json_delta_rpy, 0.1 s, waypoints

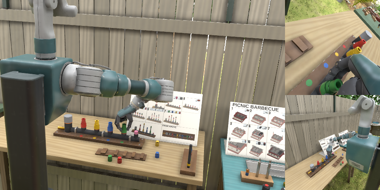R 525 -174 86, 0 0 -100, -28 96 0, 23, tips 14 26 124, 24 63 125, 6 65 125, -10 43 56, -22 42 51. Base. Camera -869 -568 745, 93 20 -30, 22 -97 5

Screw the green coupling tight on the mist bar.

{"arm": {"position": {"x": -0.3, "y": -1.2, "z": -0.3}, "rotation": {"roll": 0.0, "pitch": 0.1, "yaw": -10.0}, "grip": 0.09, "thumb": {"thumb_x": 5.5, "thumb_y": 24.9, "thumb_z": -8.0}, "index": {"index_x": -2.2, "index_y": -10.7, "index_z": -3.8}, "middle": {"middle_x": -0.1, "middle_y": -12.4, "middle_z": -5.1}, "ring": {"ring_x": 0.7, "ring_y": -0.5, "ring_z": 0.3}, "little": {"little_x": 0.9, "little_y": -1.6, "little_z": 1.6}}}
